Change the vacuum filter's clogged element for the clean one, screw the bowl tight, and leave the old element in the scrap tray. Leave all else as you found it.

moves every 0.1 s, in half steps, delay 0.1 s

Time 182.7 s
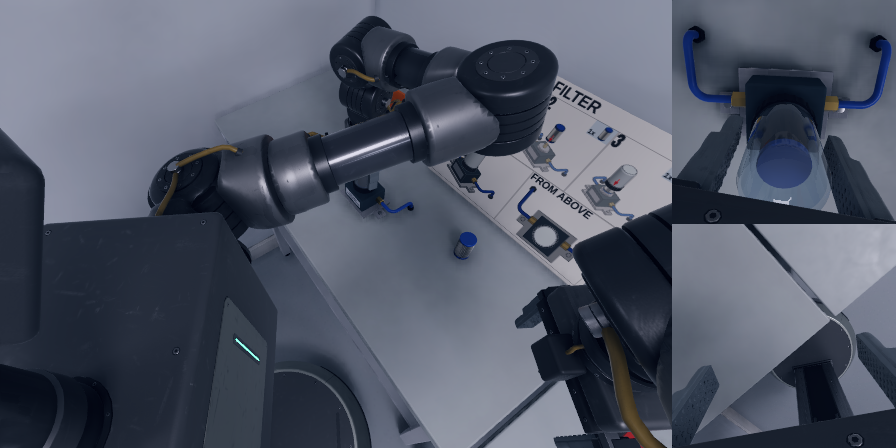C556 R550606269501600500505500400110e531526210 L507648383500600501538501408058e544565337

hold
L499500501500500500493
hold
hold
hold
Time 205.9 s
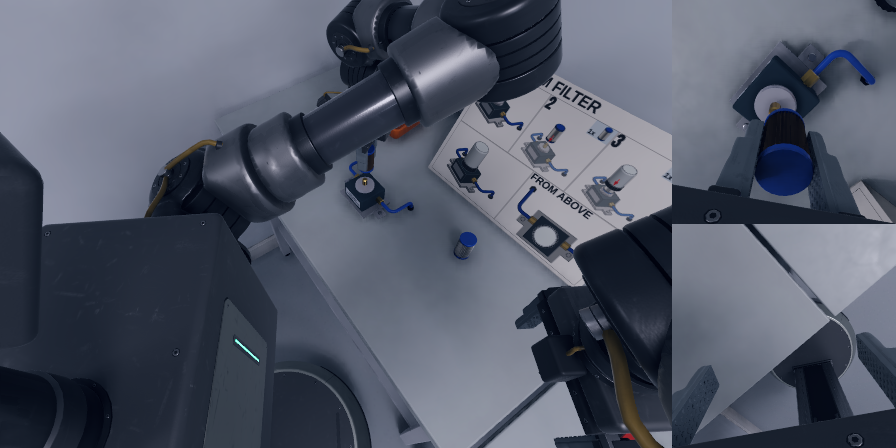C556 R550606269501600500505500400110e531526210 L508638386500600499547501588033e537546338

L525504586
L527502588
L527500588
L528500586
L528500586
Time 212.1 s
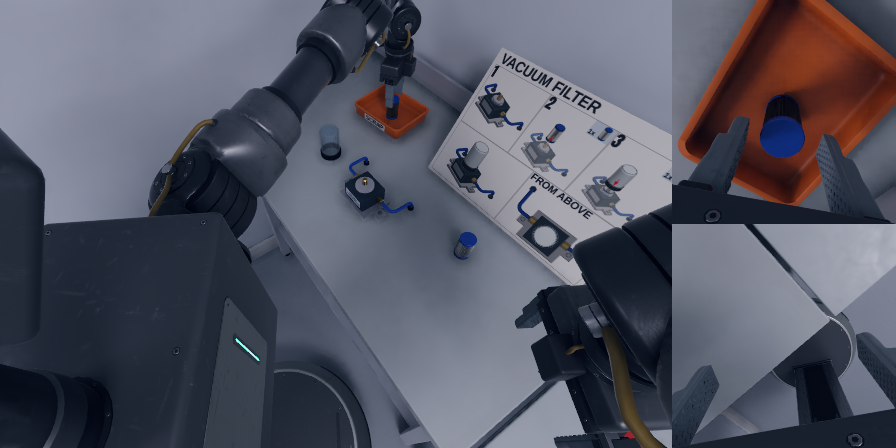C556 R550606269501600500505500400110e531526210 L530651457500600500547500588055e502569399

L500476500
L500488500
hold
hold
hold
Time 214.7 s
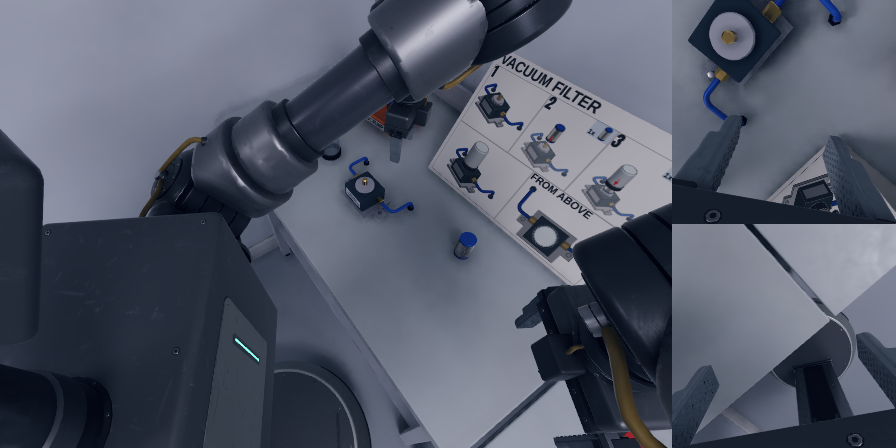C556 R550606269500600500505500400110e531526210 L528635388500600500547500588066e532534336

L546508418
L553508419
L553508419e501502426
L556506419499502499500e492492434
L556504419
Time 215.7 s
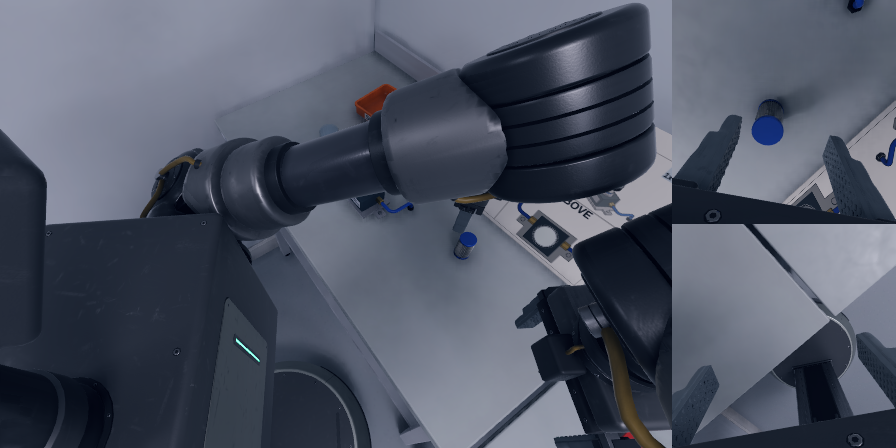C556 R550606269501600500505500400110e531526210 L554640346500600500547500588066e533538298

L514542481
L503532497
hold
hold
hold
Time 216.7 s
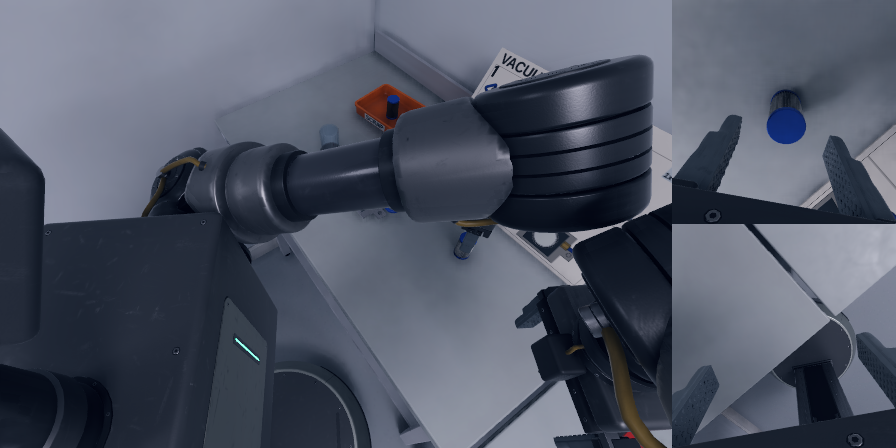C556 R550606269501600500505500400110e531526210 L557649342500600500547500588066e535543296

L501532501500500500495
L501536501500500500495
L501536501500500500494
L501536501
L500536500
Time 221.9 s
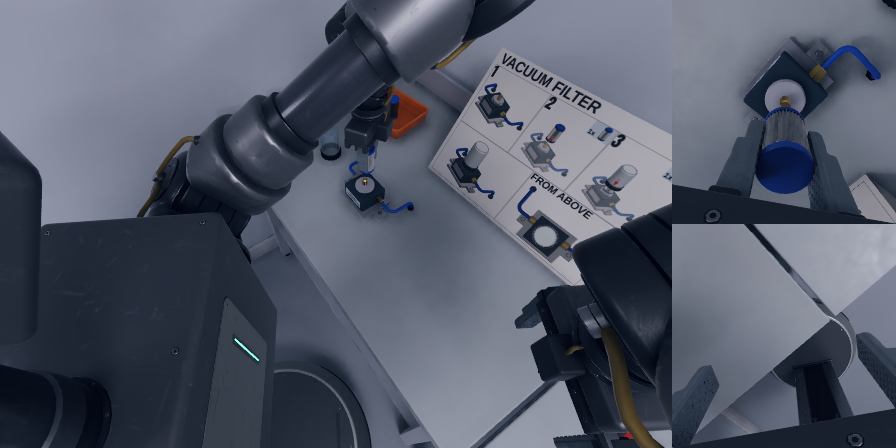C556 R550606269501600500505500400110e531526210 L507637382500600499546501589032e528529337

L501522499
L501506499
hold
hold
hold
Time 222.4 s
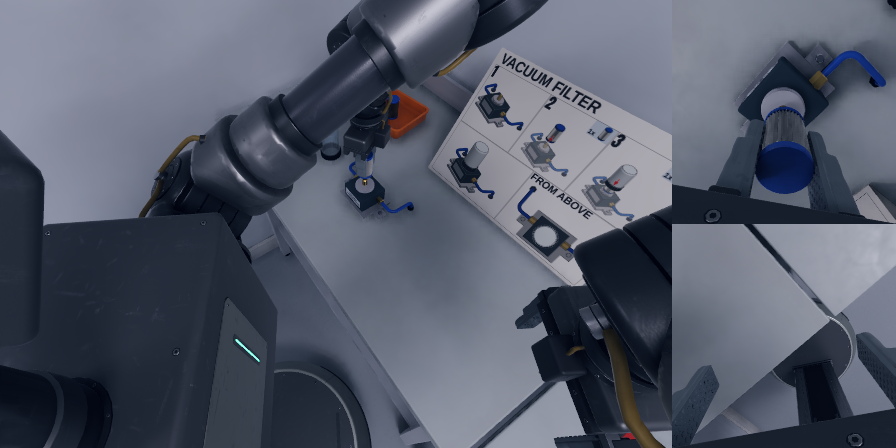C556 R550606269501600500505500400110e531526210 L507641383500600499546500589033e529533340

L500502500
L500506497
L498508496
L498508496
L499506499
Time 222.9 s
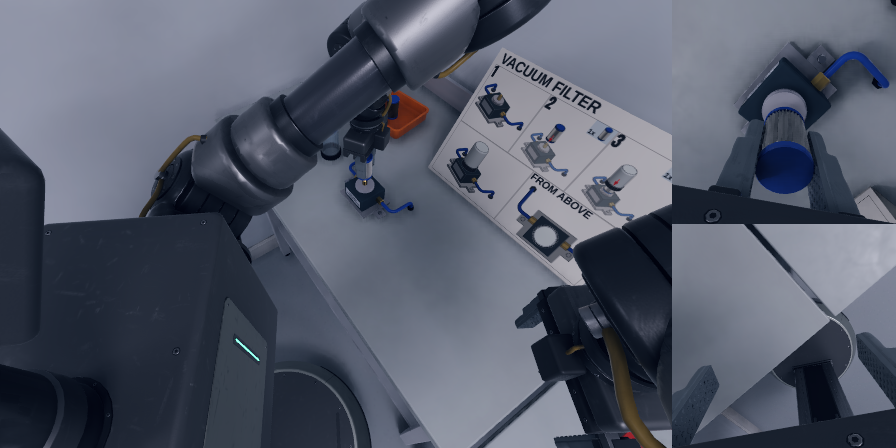C556 R550606269501600500505500400110e531526210 L507642382500600499546501589033e530533340

L500506500
L500506500
L500506500
L500506500
L500506500
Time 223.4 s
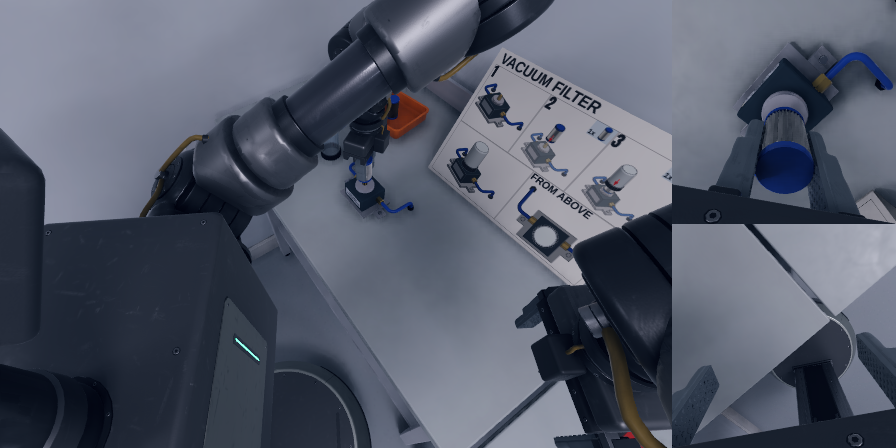C556 R550606269501600500505500400110e531526210 L507644382500600499546500589033e531535341

L500506500
L500508500e499500507
L500508500
L500506500
L499506499
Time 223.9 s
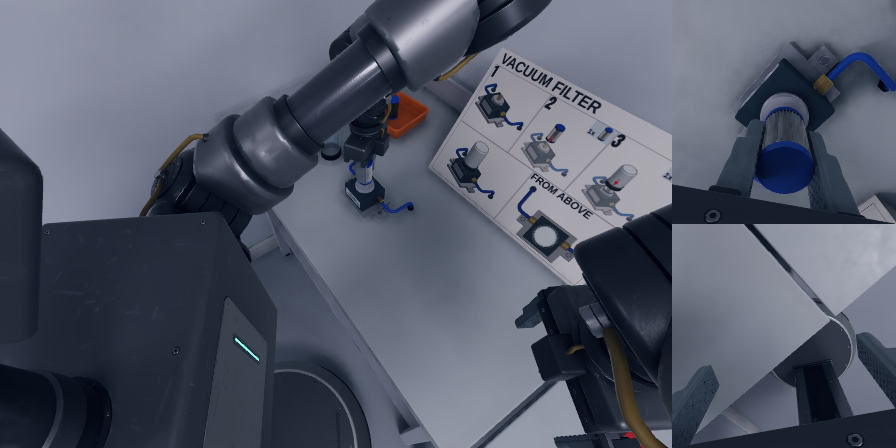C556 R550606269501600500505500400110e531526210 L507646382500600499546500589033e531536343

L499506499
L499506499
L499506499
L499506499
L499506499
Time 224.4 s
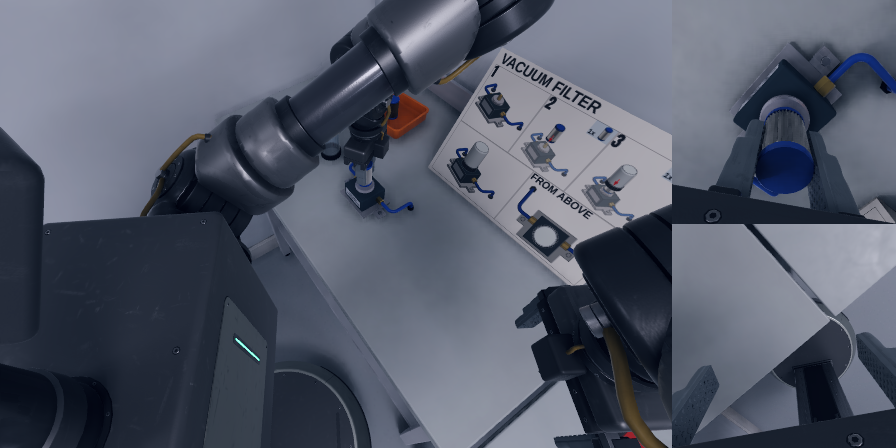C556 R550606269500600500505500400110e531526210 L507648382501600499546500589033e532537343

L499508499
L499508499
L499506499
L499506499
L499506499
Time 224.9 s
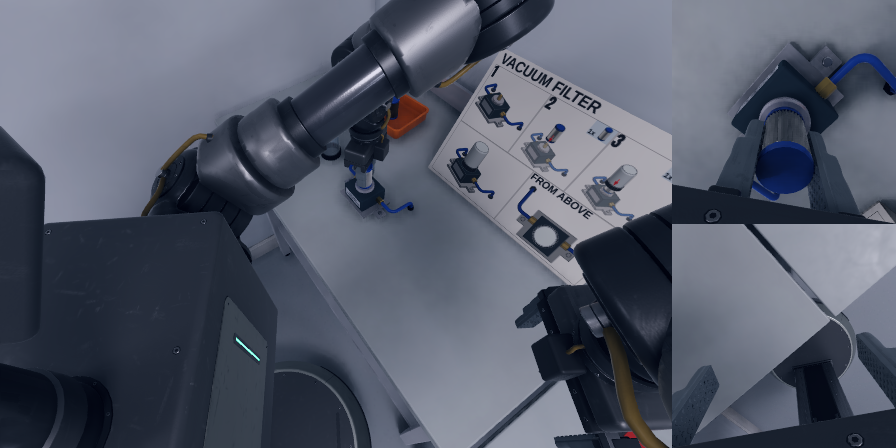C556 R551606269500600500505500400110e531526210 L507649382500600499546500589033e532539344

L499498499
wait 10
L497498500
hold
hold
hold
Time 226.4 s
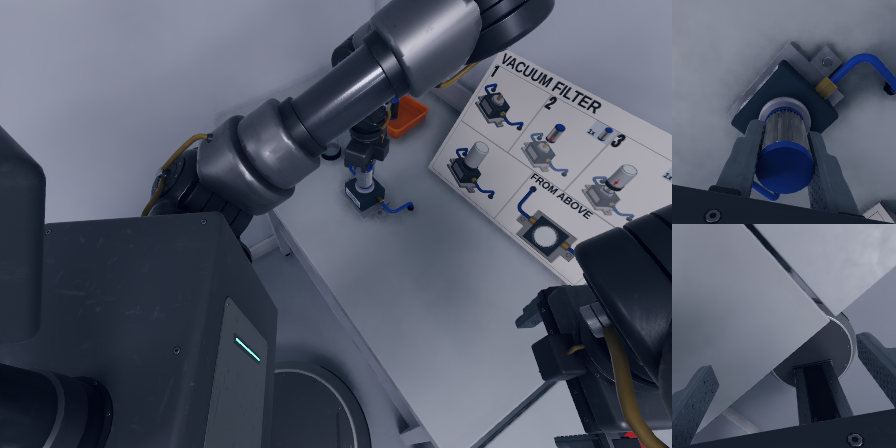C556 R551606269500600500505500400110e531526210 L507649382500600499546500589032e532539344

hold
hold
hold
hold
hold
L497498500500500500522
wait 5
L501492499
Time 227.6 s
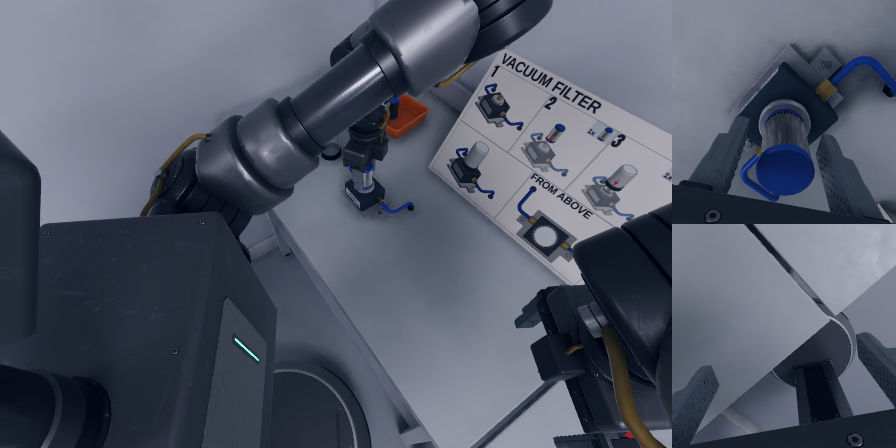C556 R550606269501600500505500400110e531526210 L506649382500600499546500589054e532539344

L501476499
L499460499
L497448500
L497448500
L499456499
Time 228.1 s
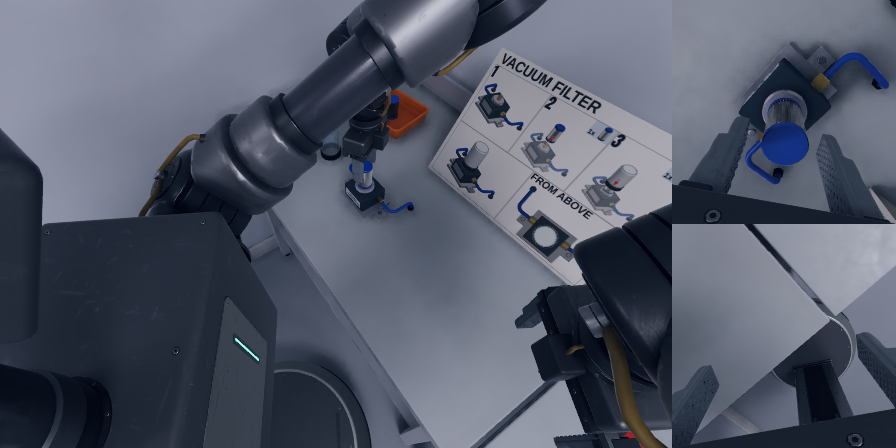C556 R550606269501600500505500400110e531526210 L506640382501600500546500589054e530533341

L499472499
L500488500
hold
hold
hold
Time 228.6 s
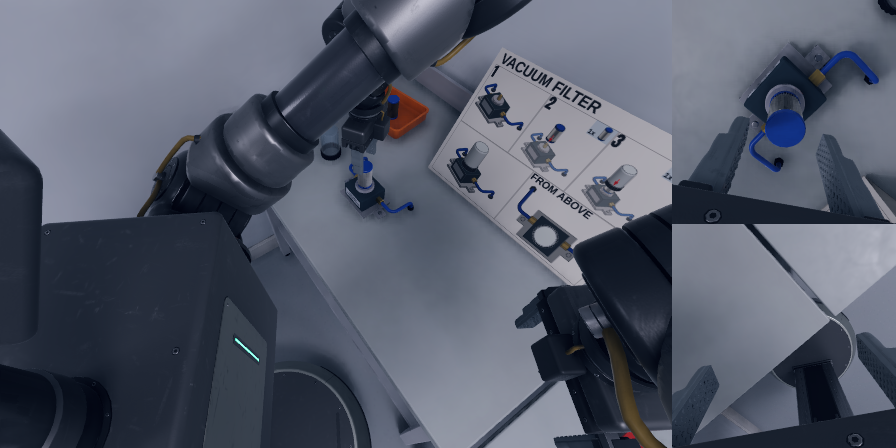C556 R550606269501600500505500400110e531526210 L506636382500600499546500589054e527528337

L495492512500494500522
L487484526500484500500
L479480542500474500500
L472480556500470500500e470484549
L466488563500466500500
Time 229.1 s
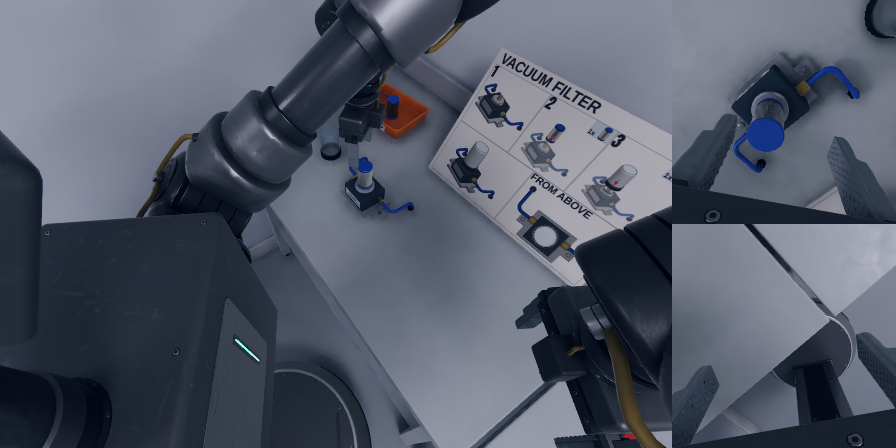C556 R550606269501600500505500400110e531526210 L503632388500600499534501594077e525527341

L464498565500466500500
L463502563500466500500
L466504560500466500500
L467506562500466500500
L467506564501466501500
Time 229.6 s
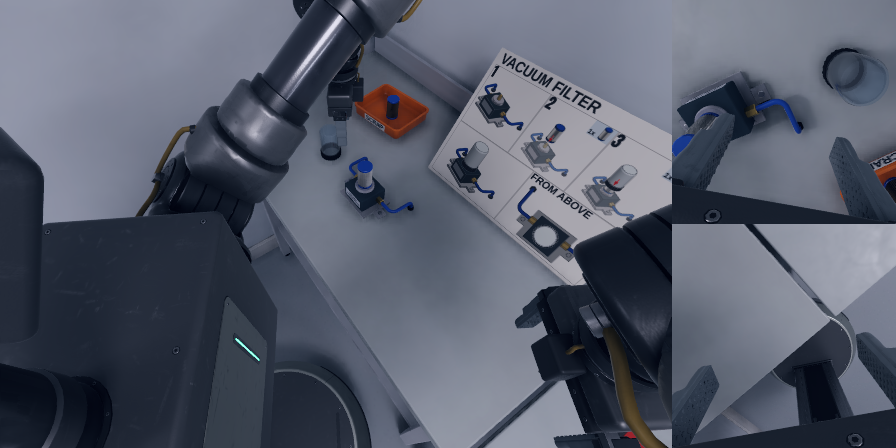C556 R550606269501600500505500400110e531526210 L495632405501600499504501600076e518526358

L467506564501464501500
L470508559500466500500
L473520551500466500500
L478534540500468500500
L487538521500474500500
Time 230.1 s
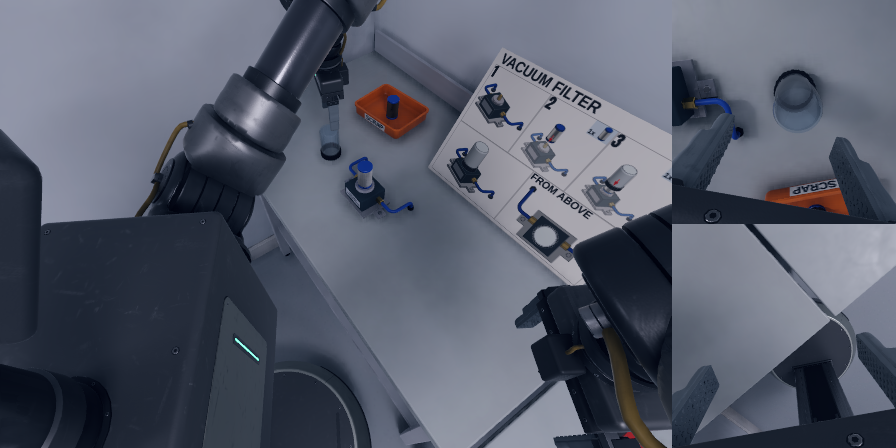C556 R550606269501600500505500400110e531526210 L487636420501600499473501596076e510530372

L495532506503480500500
L499516501503490500500
hold
hold
hold
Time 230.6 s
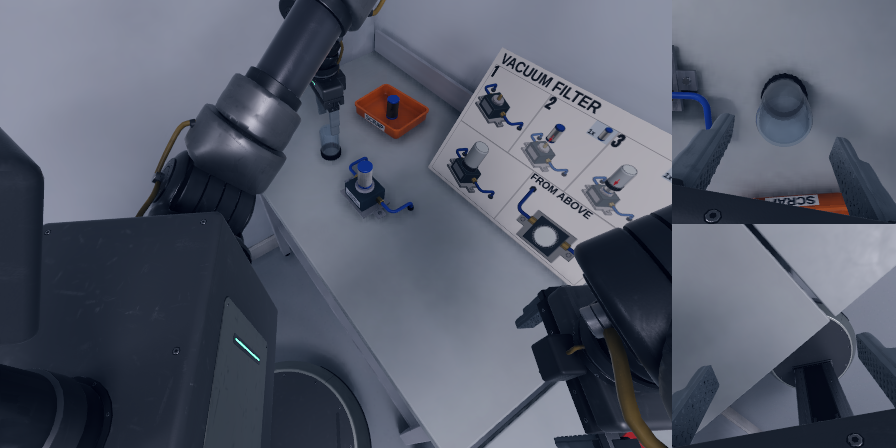C556 R550606269501600500505500400110e531526210 L486641422501600500462501593076e508534377

hold
L500512500
L499524499e498510511
L499536499
L499544499500500500493
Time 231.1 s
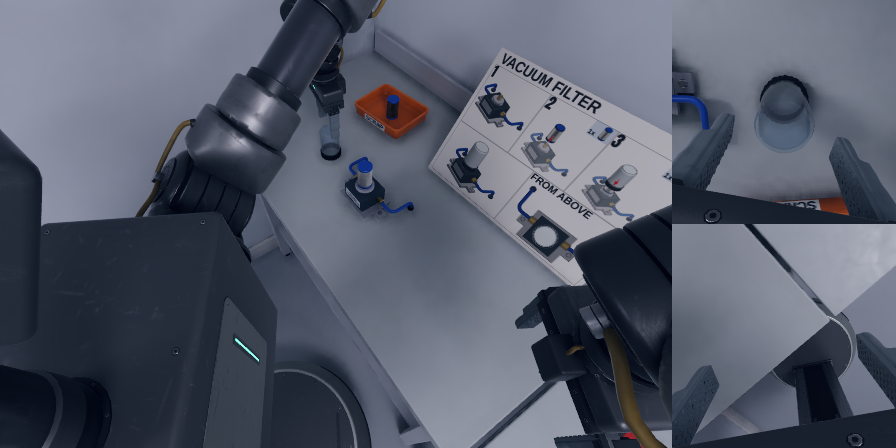C556 R550606269501600500505500400110e531526210 L486644422501600500462501593076e508535378

L499548499
L501546499
L500542500
L499540501
L499532501
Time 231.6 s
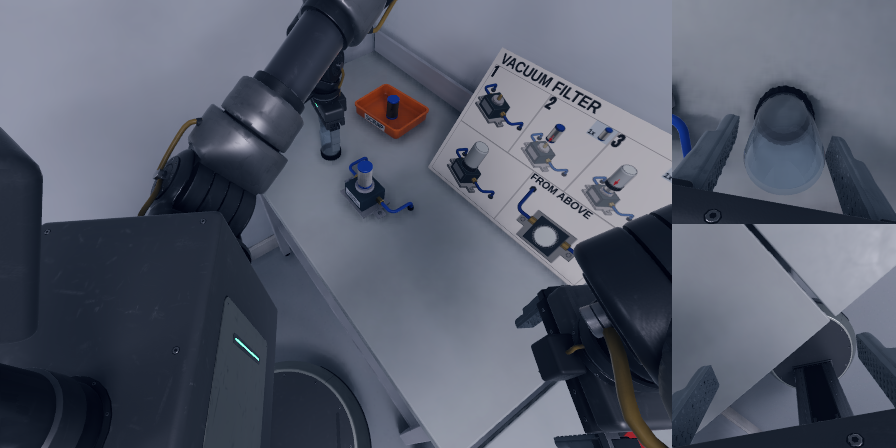C556 R550606269501600500505500400110e531526210 L486656422501600499462501593069e509543383

L500524500
L499512499500500500503
hold
hold
L501498499500500500493
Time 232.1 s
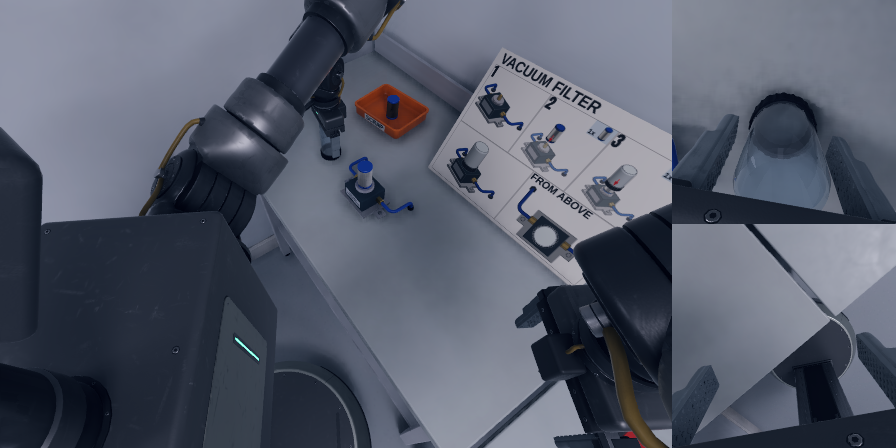C556 R550606269501600500505500400110e531526210 L486661422501600499462501593073e509547385

L500500500500500500493
L500500500
L500500500500500500493
L500498500500500500493
hold
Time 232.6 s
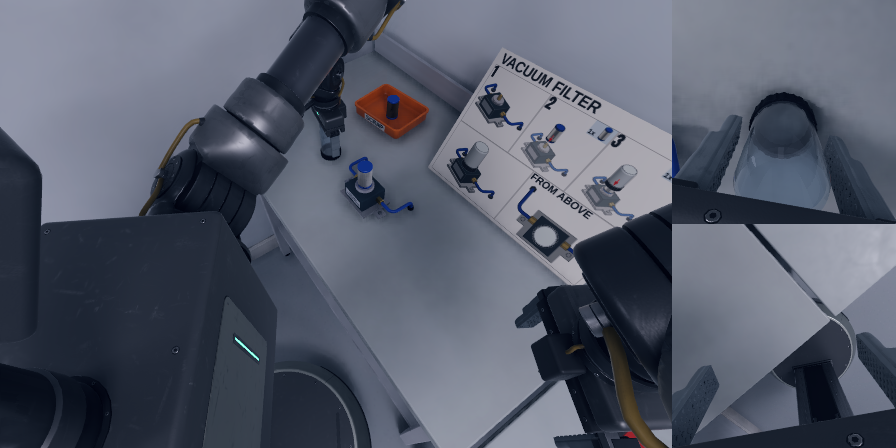C556 R550606269501600500505500400110e531526210 L486661422501600499462501593064e509547385

L500500500500500500493
hold
L500500500500500500493
L500500500500500500493
hold
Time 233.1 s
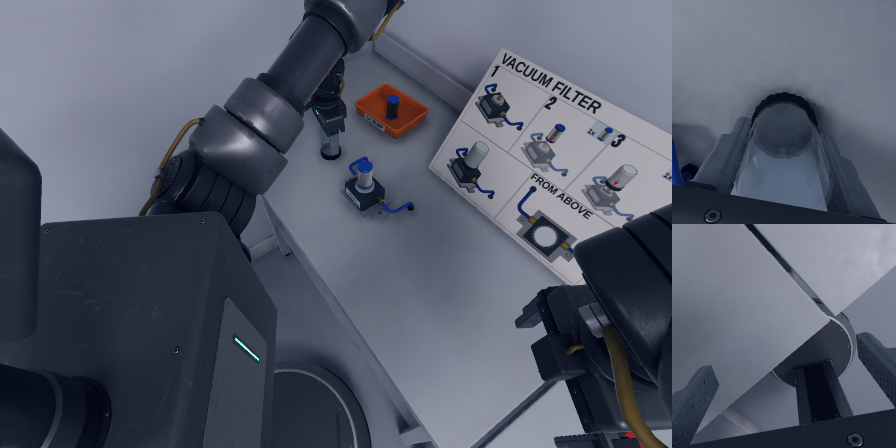C556 R550606269501600500505500400110e531526210 L486661422501600499462501593051e509547385

hold
hold
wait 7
L500480497
L499458499
L499436499
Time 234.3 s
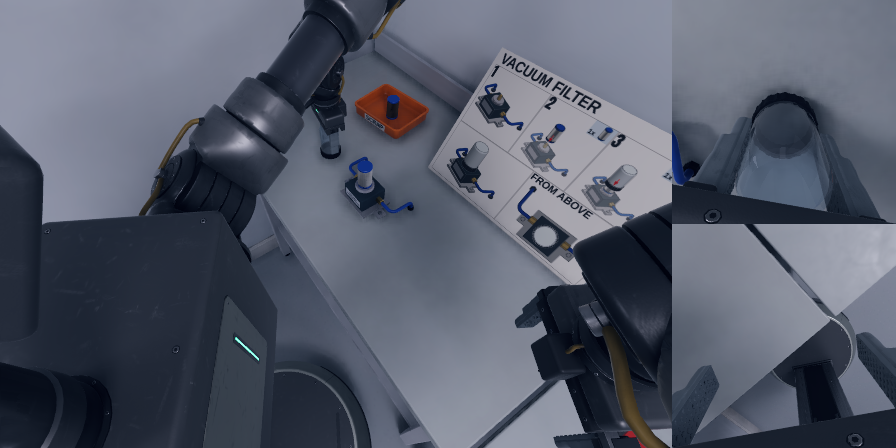C556 R550606270500600500505500400110e531526210 L486658422501600499462501593051e510546385

L499424499
L500418500
L501418499
L500420497
L502422491
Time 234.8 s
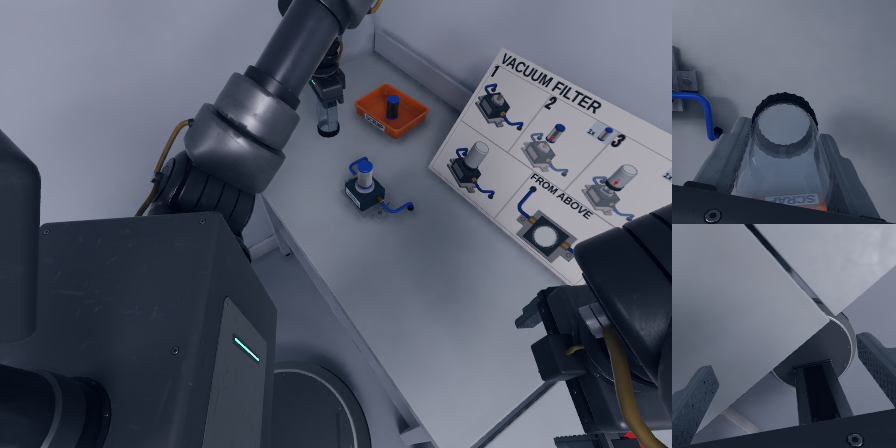C556 R550606269500600500505500400110e531526210 L486638422501600500462501593051e508533377

L510428474
L519440458
L530458441
L537476431
L539486425e527480427
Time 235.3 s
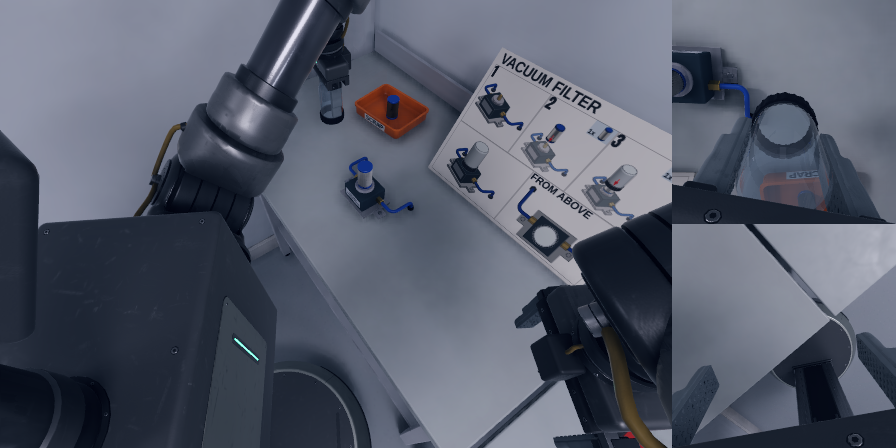C556 R550606269501600500505500400110e531526210 L490623412501600500462501593051e509522363

L538490427
L538490427
L538492427
L539490428
L538494432
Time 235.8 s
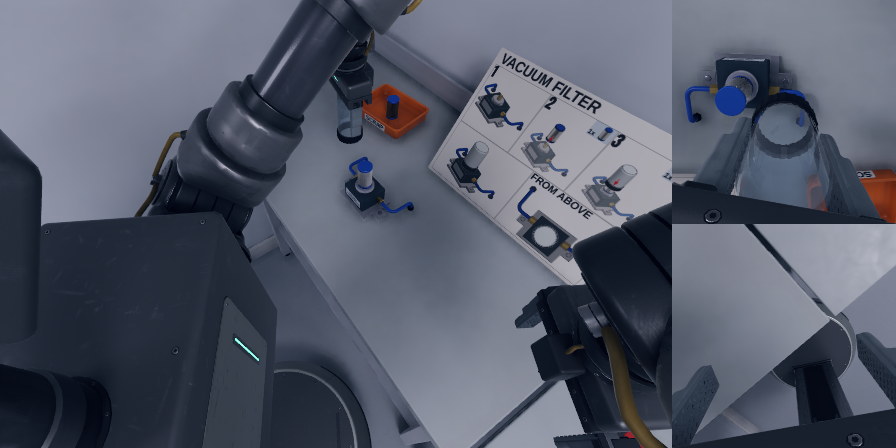C556 R550606269501600500505500400110e531526210 L500621393501600500462501593051e516518344

L531516444500500500500e518506452
L521540458
L511546478
L502538494
L500522500
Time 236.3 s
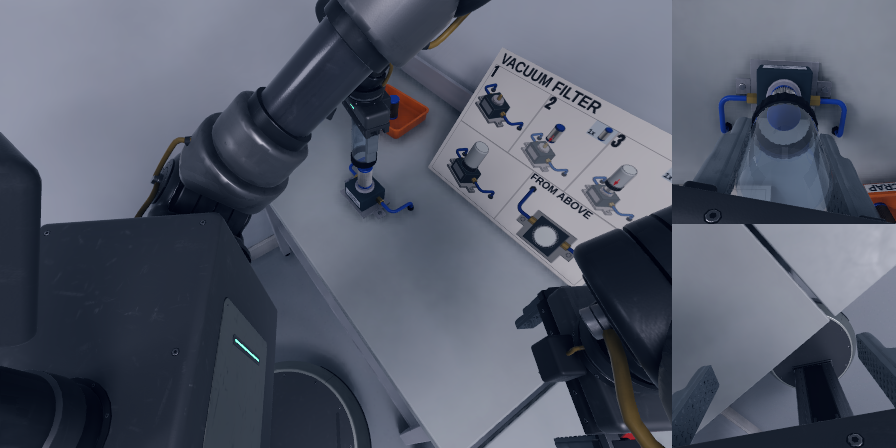C556 R550606269501600500505500400110e531526210 L506628382500600500462500593051e522521333

hold
hold
L499498499
hold
L501504501
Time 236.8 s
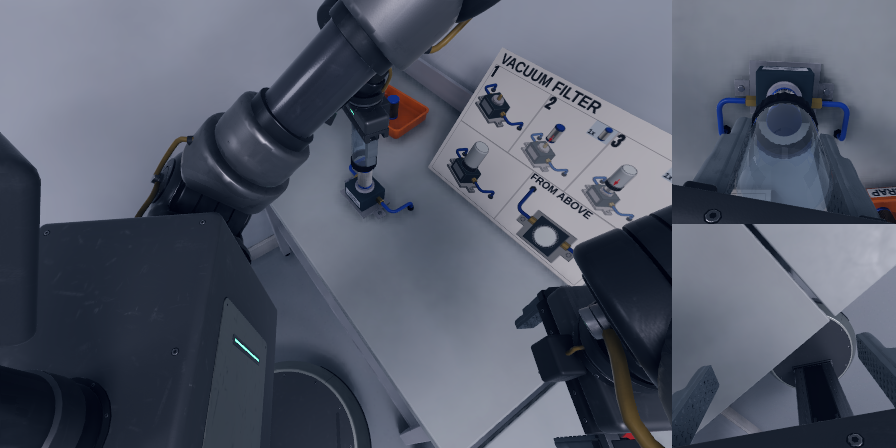C556 R550606269501600500505500400110e531526210 L506630382501600500462501593051e524523335

L501510501
L503518500
L503526500
L501534501
L501538501
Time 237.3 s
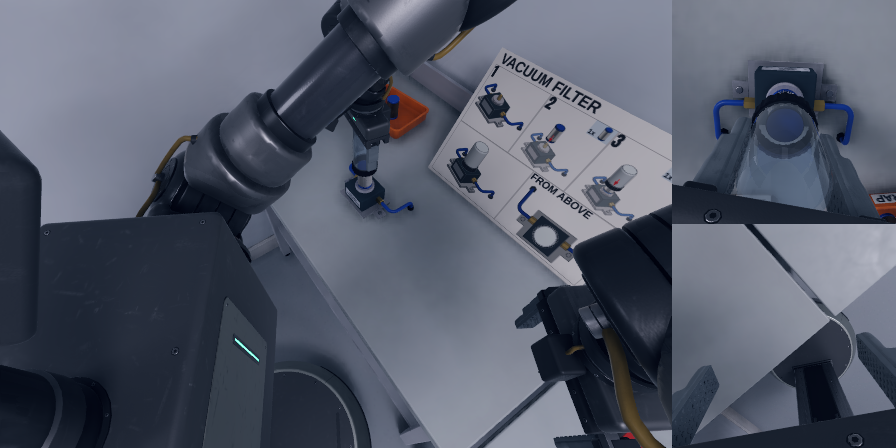C556 R550606269501600500505500400110e531526210 L507634382501600500462501593051e526526337

L500540500
L500538500e511526521
L499532499
L500524500
L500516500
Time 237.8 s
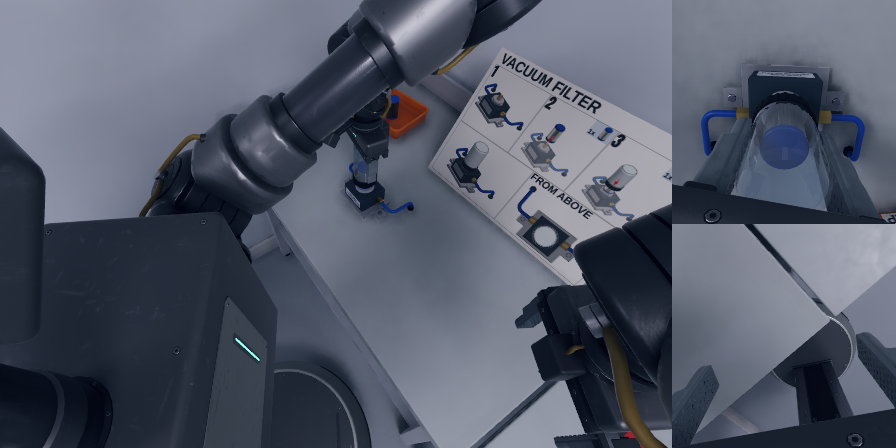C556 R550606269501600500505500400110e531526210 L507644382501600500462501593051e529533342

hold
hold
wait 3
L500500500
L501502499
L500504500
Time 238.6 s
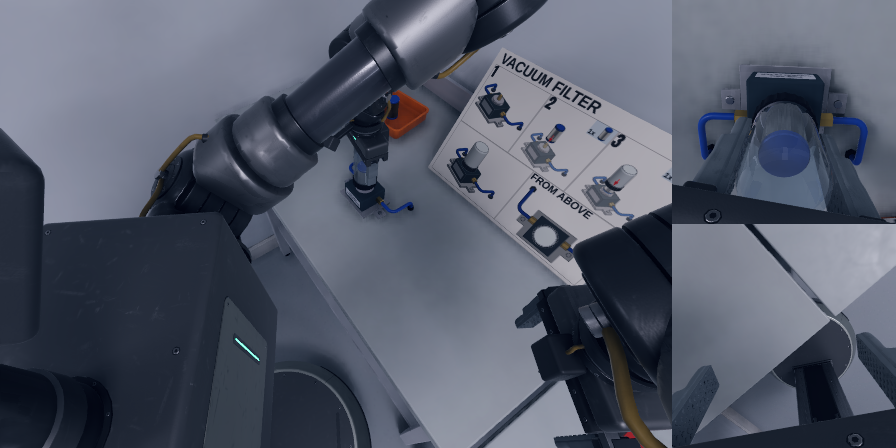C556 R550606269501600500505500400110e531526210 L507645382501600500462501593051e530535343

L500504500
L500504500
L500504500
L500504500
L499504499
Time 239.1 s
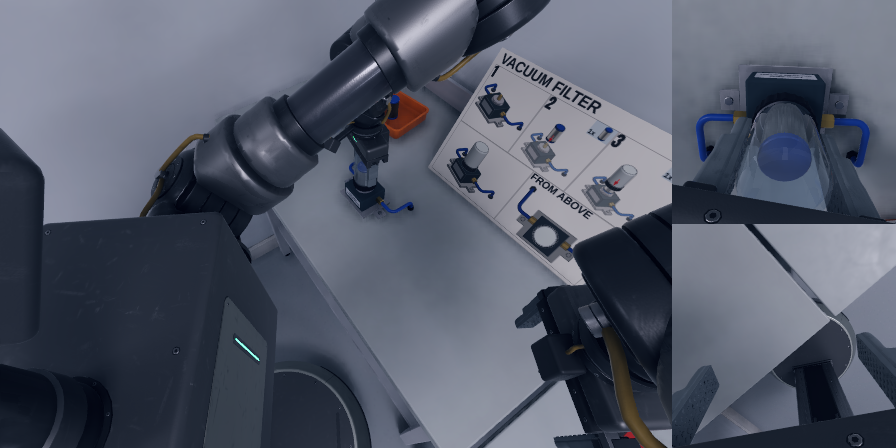C556 R550606269501600500505500400110e531526210 L507647383501600500462501593051e531536343

L499504499
L499504499
L500504500
L500504500
L501504499
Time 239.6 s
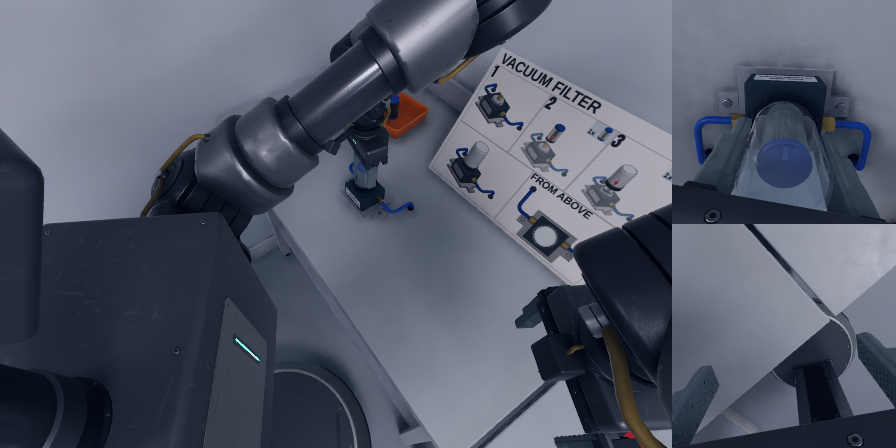C556 R550606269501600500505500400110e531526210 L507648383501600500462501593051e531537344

L500500500
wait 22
L501500499500504500500
L501500499500516500500
L501500499500528500500
L500500500500532500500
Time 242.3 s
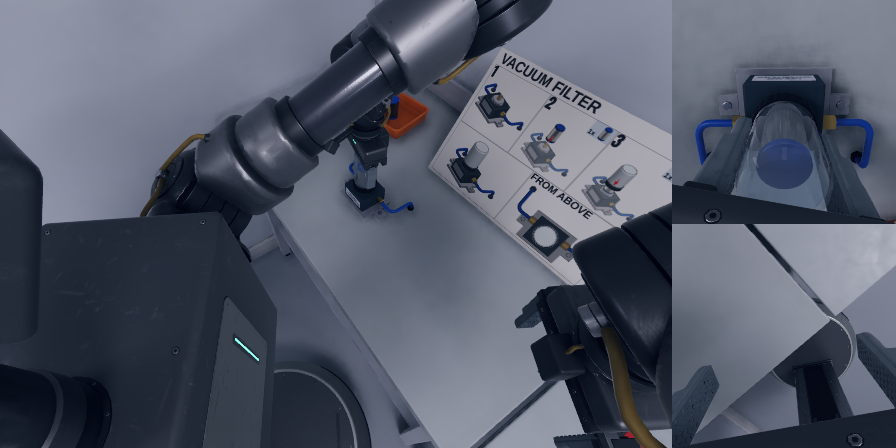C556 R550606269501600500505500400110e531526210 L507648382501600500469501595051e532538344

L500500500500532500500
L500500500500532500500
L500500500500532500500
L500500500500532500500
L500500500500532500500
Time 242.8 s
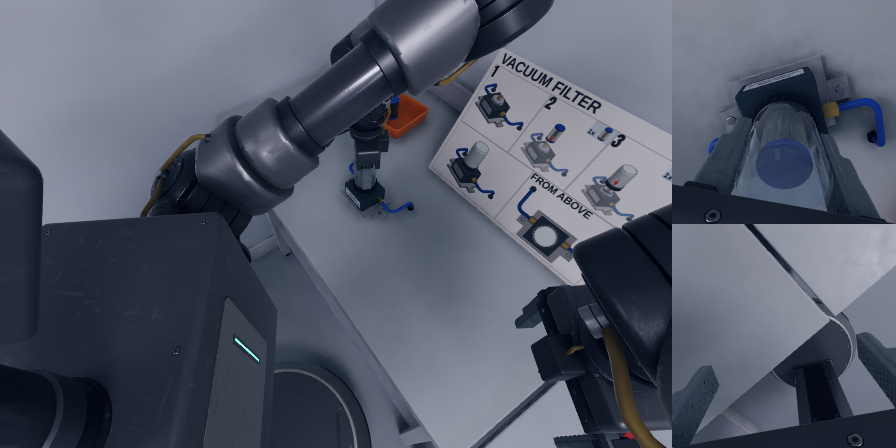C556 R550606269501600500505500400110e531526210 L507648382500600499498501600051e532538343

L500500500500532500500
L500500500500532500500
L500500500500532500500
L500500500500532500500
L500500500500532500500
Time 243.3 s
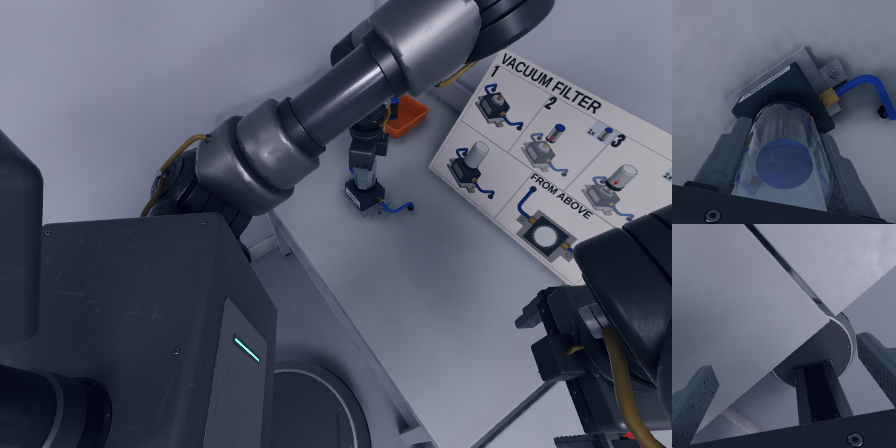C556 R550606269501600500505500400110e531526210 L507648382500600499527501596051e532538343

L500500500500532500500
L500500500500532500500
L500500500500532500500
L500500500500532500500
L500500500500528500500
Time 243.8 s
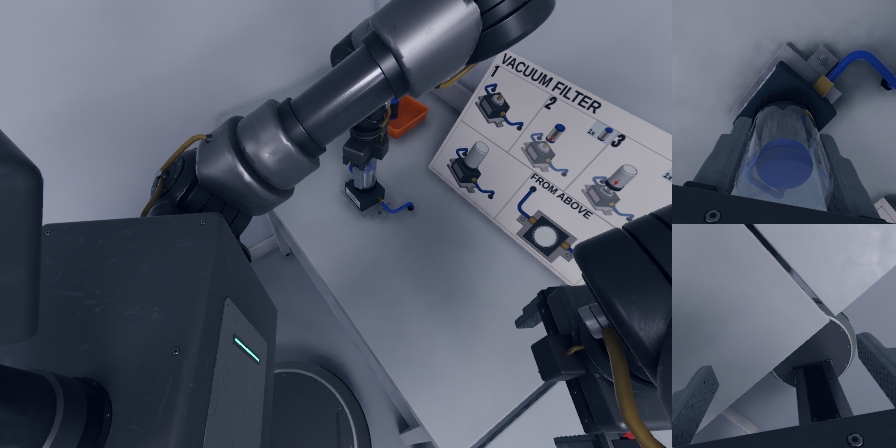C556 R550606269501600500505500400110e531526210 L507648382500600499553501585051e532539343

hold
hold
hold
L500500500500512500500
L500500500500540500500
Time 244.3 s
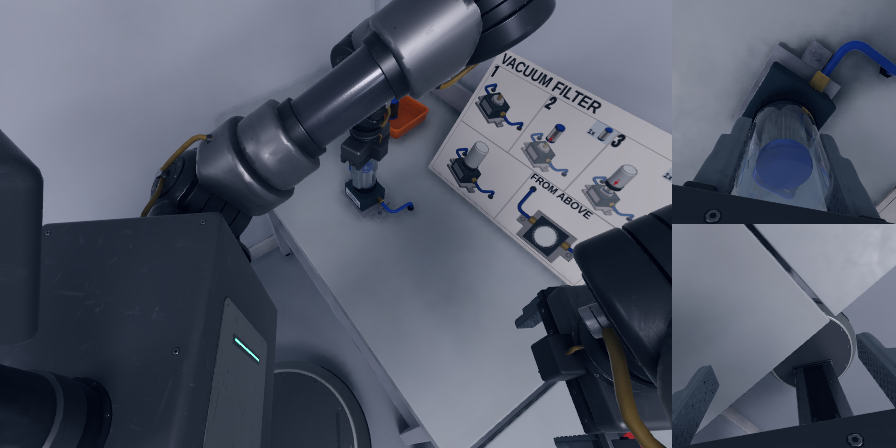C556 R550606269501600500505500400110e531526210 L507648382500600499562501579051e532539343

L500500500500566500500
L500500500500576500500
L500500500500578500500
L500500500500578500500
L500500500500576500500
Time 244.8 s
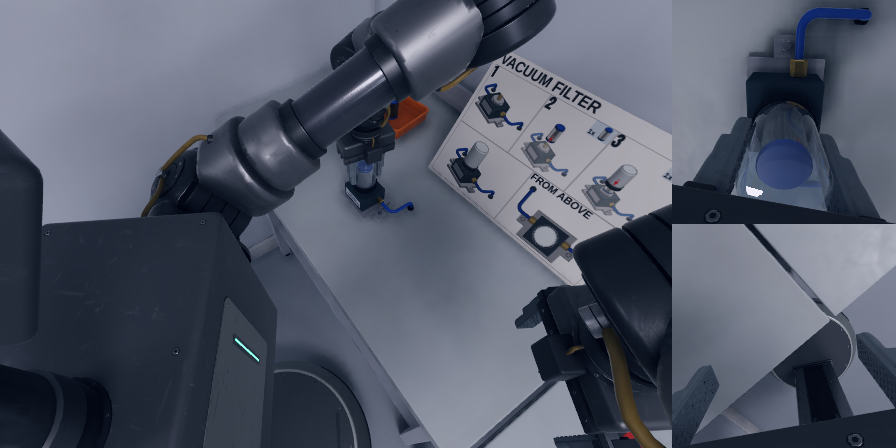C556 R550606269501600500505500400110e531526210 L506648382500600499595501530051e533539343

L500500500500576500500
L500500500500578500500
L500500500500578500500
L500500500500578500500
L500500500500578500500
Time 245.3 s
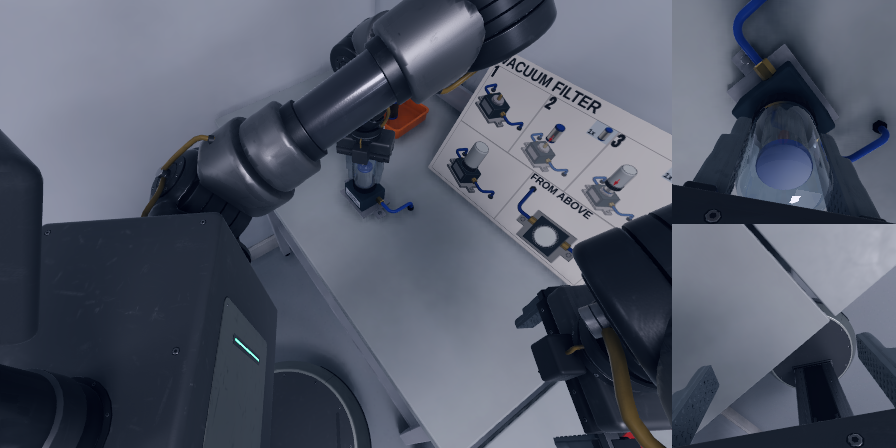C556 R550606269501600500505500400110e531526210 L506648383499600500592501462051e533540342

L500500500500576500500
L500500500500576500500
L500500500500578500500
L500500500500578500500
L500500500500578500500
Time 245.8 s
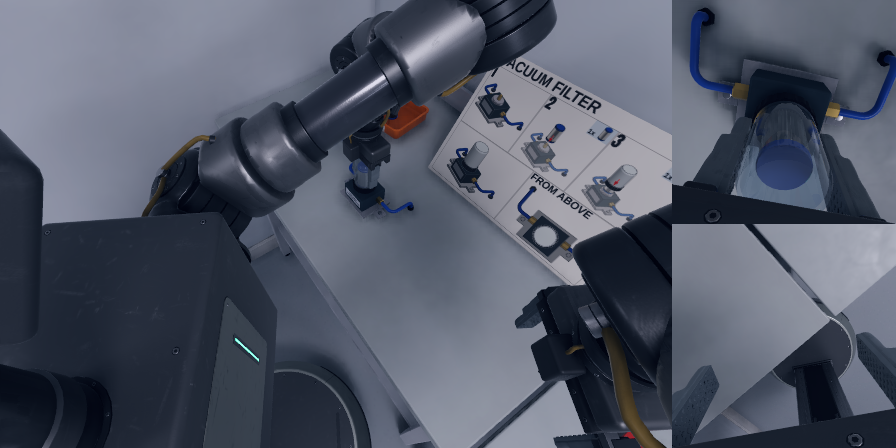C556 R550606269501600500505500400110e531526210 L506648383499600500547501412051e534541342

L501500501500578500500
L501500501500576500500
L501500501500578500500
L500500500500578500500
L500500500500576500500
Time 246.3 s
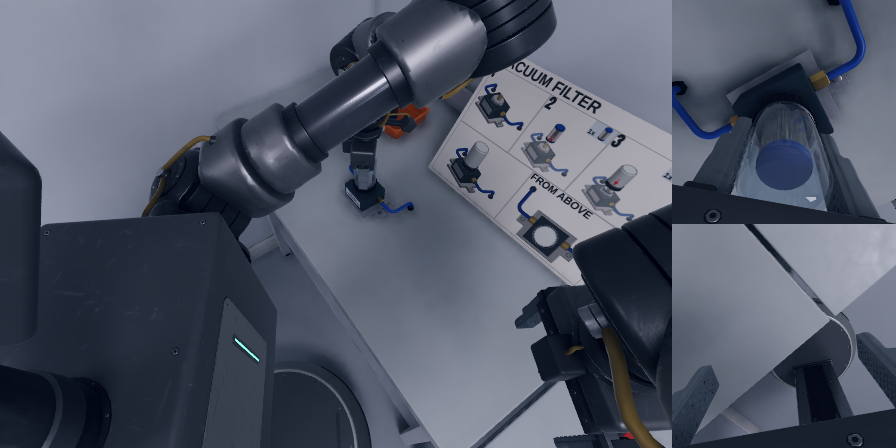C556 R550606269501600500505500400110e531526210 L507648383500600501478500402051e534542342

L500500500500576500500
L500500500500576500500
L500500500500578500500
L500500500500578500500
L500500500500578500500
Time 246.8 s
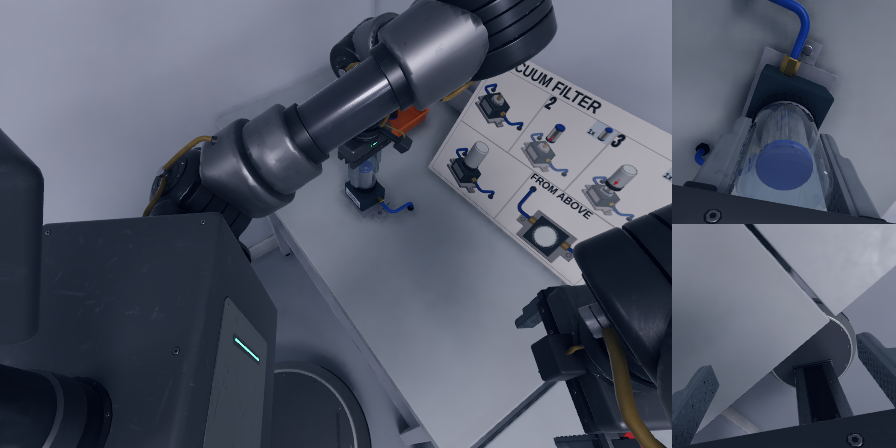C556 R550606269501600500505500400110e531526210 L507648383500600501421501439051e535543342

L500500500500578500500
L500500500500576500500
L500500500500576500500
L500500500500566500500
L500500500500538500500
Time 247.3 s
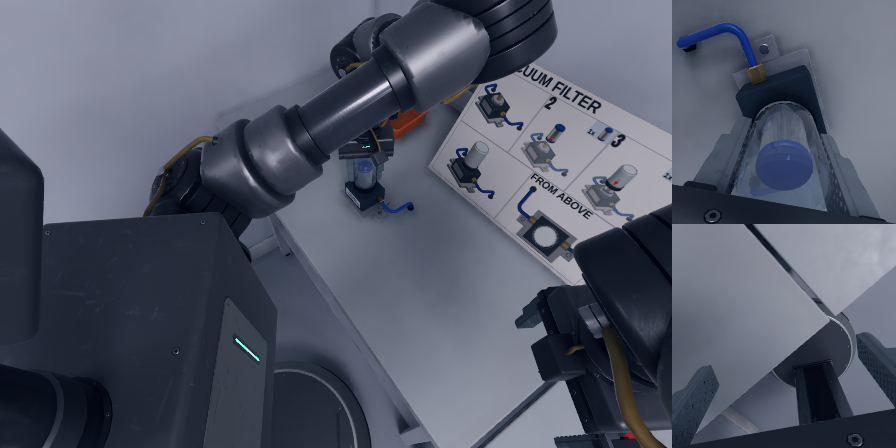C556 R550606269501600500505500400110e531526210 L507648383501600500400501503051e535543342

hold
hold
L500500500500500500514
hold
hold
hold
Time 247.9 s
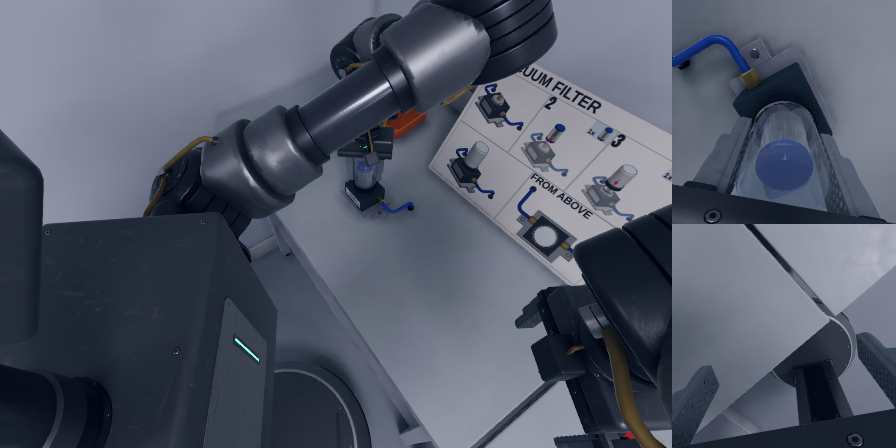C556 R550606269501600500505500400110e531526210 L507648383501600500401501514053e535544342

hold
hold
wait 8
L500500500500490500500
L500500500500466500500
L499500499500446500500
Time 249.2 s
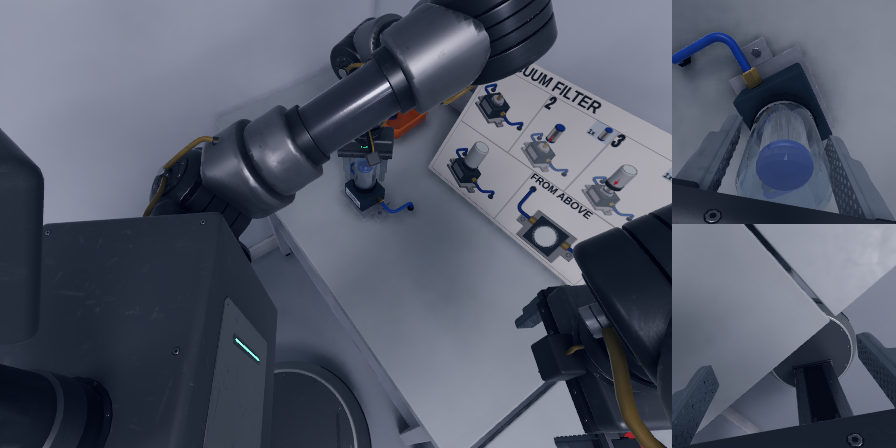C556 R550606269501600500505500400110e531526210 L507648383501600500400500508065e535544342

L499498499500438500500
L500498500500436500500
L501500499500436500500
L501500499500436500500
L500500500500436500500
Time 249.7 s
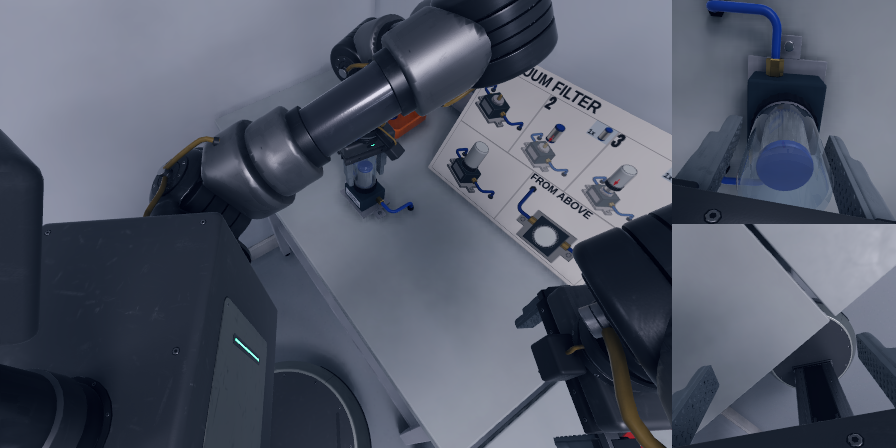C556 R550606269501600500505500400110e531526210 L507648383500600501411500454065e536544341

L500500500500436500500
L499500499500436500500
L499500499500436500500
L499500499500436500500
L500500500500436500500
